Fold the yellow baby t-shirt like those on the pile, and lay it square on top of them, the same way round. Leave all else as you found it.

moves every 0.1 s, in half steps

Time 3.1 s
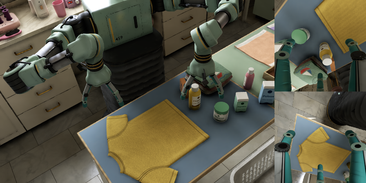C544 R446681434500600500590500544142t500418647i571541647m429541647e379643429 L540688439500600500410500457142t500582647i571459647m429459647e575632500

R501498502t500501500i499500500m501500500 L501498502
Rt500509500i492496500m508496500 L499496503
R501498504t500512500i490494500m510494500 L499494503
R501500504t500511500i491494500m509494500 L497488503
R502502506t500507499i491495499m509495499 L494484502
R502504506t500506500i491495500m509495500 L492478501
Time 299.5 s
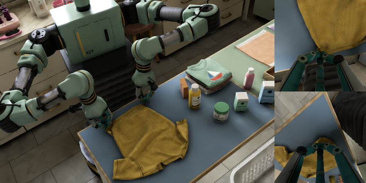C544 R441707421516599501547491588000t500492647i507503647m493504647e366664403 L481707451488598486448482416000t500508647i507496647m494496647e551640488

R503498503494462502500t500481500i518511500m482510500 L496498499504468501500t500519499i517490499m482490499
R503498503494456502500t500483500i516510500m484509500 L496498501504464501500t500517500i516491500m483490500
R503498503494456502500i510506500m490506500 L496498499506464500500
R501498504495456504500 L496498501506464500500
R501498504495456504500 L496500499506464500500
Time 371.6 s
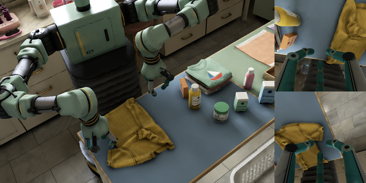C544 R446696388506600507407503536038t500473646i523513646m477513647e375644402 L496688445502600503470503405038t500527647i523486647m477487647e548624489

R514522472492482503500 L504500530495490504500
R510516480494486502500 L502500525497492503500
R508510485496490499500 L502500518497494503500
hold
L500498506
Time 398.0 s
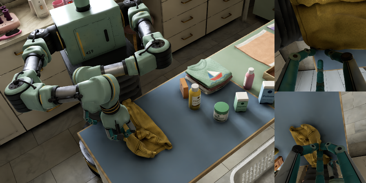C544 R464688391508600505404506527002t500489644i507503643m493503643e392639403 L435712430500600500583500444029t500523647i520489646m480489646e502649452

L504530505
L504524505
L504516505
hold
L503502503
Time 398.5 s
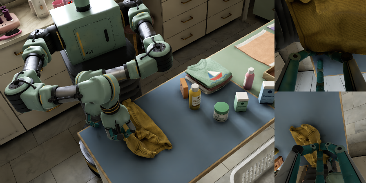C544 R464688392508600505404506526002t500489644i507503643m493503643e392639403 L436717430500600500583500444029t500522646i519489646m480489646e502653452

L503502503
Lt500497499i496502498m504502498
Lt500489495i486508493m514508493
Lt500482492i478513487m523513487
L501500504500500500500t500483491i479513486m522512486
Lt500491496i489507494m511506494
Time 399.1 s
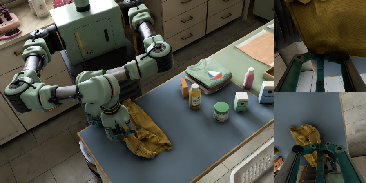C544 R464688391508600505404506527002t500489644i507503643m493503643e392639403 L436717430500600500583500444000t500510641i506496639m494497639e502653452

Lt500493497i491506496m509505496
Lt500494498i492505497m508504497
Lt500489495i487507492m513507492
Li488507492
L501498502t500486493i486508490m515508490
Li485509490
Lm516509489
Lt500486492i484510489
hold
hold
Lt500485492m517509488
hold
hold
Lt500485491
Li483511487m517510487
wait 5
L501500504
hold
hold
hold
L501496502500502500500
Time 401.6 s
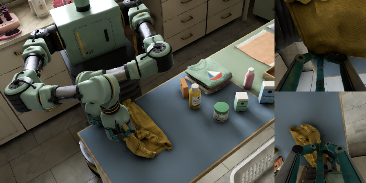C544 R464688391508600505404506526002t500489644i507503643m493503643e392639403 L436717431500600500583500444000t500510644i505496642m494497642e502653452

L499492503500504500500
L496486501498506501500
L494482502497508503500
L494478502497510503500
L495476504497512503500
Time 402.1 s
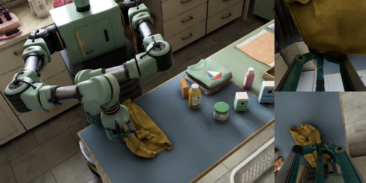C544 R464688391508600505404506527002t500489644i507503643m493503643e392639403 L435715430499600499580500440000t500510644i505496642m494497642e502652452

L496474506497512503500
L498474507497514503500
L499476509497514503500
L501476508497512503500
L502476512497512503500
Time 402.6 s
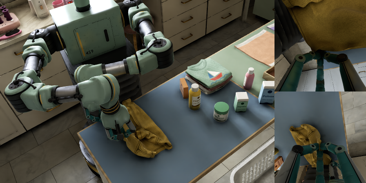C544 R464688391508600505404506526002t500489644i507503643m493503643e392639403 L434711431497600497574500433000t500510644i505496642m494497642e503649452

L504478513497512505500
L506478517497512505500
L506480519497512503500
L507480521499512503500
L509482520499512503500
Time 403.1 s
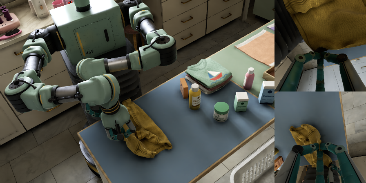C544 R464688391508600505404506526002t500489644i507503643m493503643e392639403 L435707434494600496569501427000t500510644i505496642m494497642e506646453

L508484516499510503500
L507488515
hold
L504494505500502500500
hold
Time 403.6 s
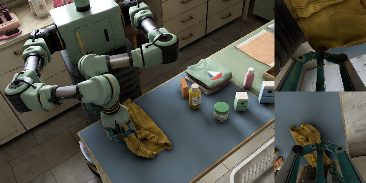C544 R464688391508600505404506526002t500489644i507503643m493503643e392639403 L436705436493600495565501424000t500510644i505496642m494497642e508645454

hold
hold
R501496504 L501498504499500503500
R504496505499500503500 L502496506497500503500
R507494508496500506500 L504496505496500506500
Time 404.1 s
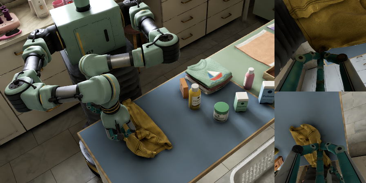C544 R464688392507600505404506527002t500489644i507503643m493503643e392639403 L436705436492600495565501424000t500510644i505496642m494497642e509646454

R512494511494500508500 L504494507494502506500
R515492514493500511500 L507494508492502509500
R518492515492500513500 L508494510493502511500
R518492517491500516500 L509494509492502513500
R521492518489500516500 L509494509490502514500
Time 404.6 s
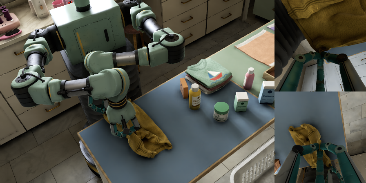C544 R467687394499600499404499526002t500489644i507503643m493503643e398635405 L438704437485598490564502423000t500510644i505496642m494497642e514648456

R523494518489500516500 L512494511488502515500i483510488
R525494519487500519500 L512494511488502515500
R526496521487500519500 L512496511489502516500
R526496521487500519500 L512498511489504516500
R526498521487500519500 L512498511487504517500
